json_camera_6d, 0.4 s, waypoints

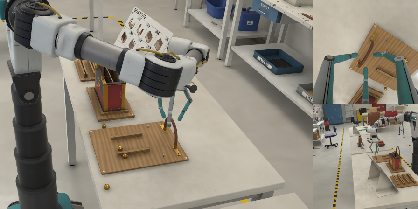R 55 57 1460, -8 85 53, -94 11 -31, 55, tips 0 -34 199, 29 17 200, -29 16 200. Base. Camera 909, 8 -85 -53
{"arm": {"position": [0.055, 0.057, 1.460], "rotation": [0.320, 0.524, -0.790, -0.944, 0.108, -0.311], "gripper": 0.055, "thumb": [0.000, -0.034, 0.199], "index": [0.029, 0.017, 0.200], "middle": [-0.029, 0.016, 0.200]}, "base": [0.000, 0.000, 0.000]}

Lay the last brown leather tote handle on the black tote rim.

{"arm": {"position": [0.055, 0.058, 1.459], "rotation": [0.319, 0.524, -0.790, -0.944, 0.107, -0.311], "gripper": 0.042, "thumb": [0.000, -0.027, 0.199], "index": [0.023, 0.013, 0.200], "middle": [-0.023, 0.013, 0.200]}, "base": [0.000, 0.000, 0.000]}
